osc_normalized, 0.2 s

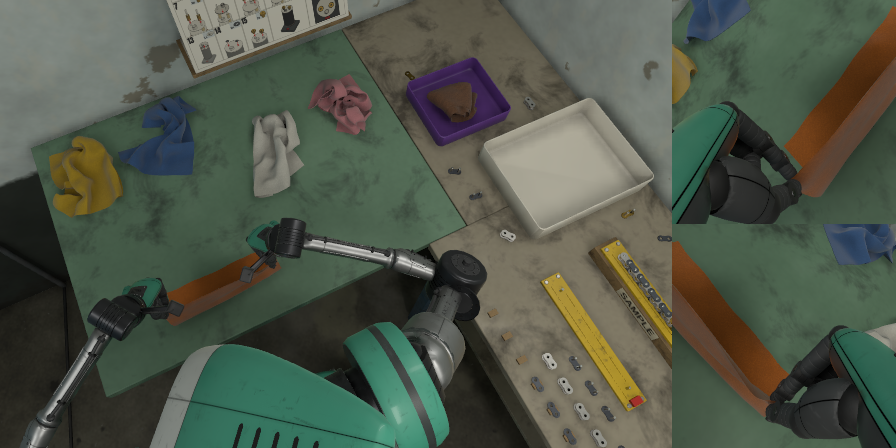R 403 -126 929, -20 -1 -98, 92 33 -19, 0, tips 15 40 126, 17 53 126, 6 45 63, -11 43 56, -22 42 51. L 402 122 930, -20 2 -98, -92 33 20, 0, tips 15 -39 123, 17 -54 125, 6 -45 63, -10 -43 56, -22 -42 51. Base. Camera -5 -93 2042, 35 -17 -92, -45 -89 0

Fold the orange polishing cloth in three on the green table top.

[0.013, 0.001, 0.000, -0.056, 0.183, -0.078, 1.00, 0.000, 0.000, 0.000, 0.000, 0.000, 0.000, 0.000, 0.000, 0.000, 0.000, 0.000, 0.000, 0.000, 0.000, 0.000, 0.008, -0.001, 0.000, 0.058, 0.182, 0.078, 1.00, 0.000, 0.000, 0.000, 0.000, 0.000, 0.000, 0.000, 0.000, 0.000, 0.000, 0.000, 0.000, 0.000, 0.000, 0.000, 0.000, 0.000, 0.000]
